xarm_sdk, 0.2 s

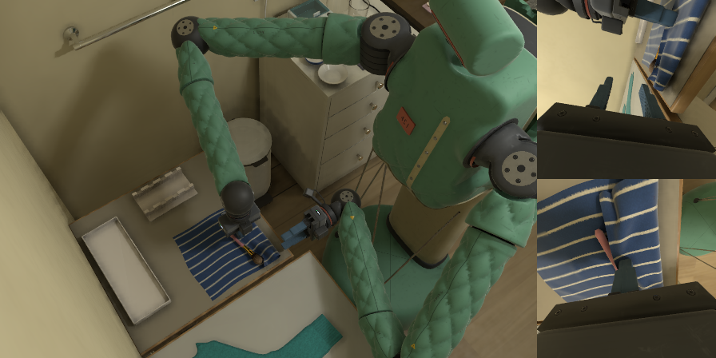R 600 -153 825, 0 0 -100, -100 0 0, 0. L 518 -40 880, 100 0 -5, -5 0 -100, 47. Base. Camera 908 455 2224, -29 -44 -85, -84 55 0
right.set_servo_cartesian([599.8, -153.0, 825.3, -179.9, 0.1, -89.8])
right.set_gripper_position(0)
left.set_servo_cartesian([517.5, -40.5, 880.1, -92.8, 0.0, -89.9])
left.set_gripper_position(362)
base.move(0.0, 0.0, 0.0)

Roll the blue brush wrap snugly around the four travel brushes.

right.set_servo_cartesian([599.9, -152.7, 825.0, -179.9, 0.1, -89.9])
right.set_gripper_position(11)
left.set_servo_cartesian([521.9, -34.4, 880.1, -98.6, -1.3, -92.3])
left.set_gripper_position(339)
base.move(0.0, -0.1, 0.0)
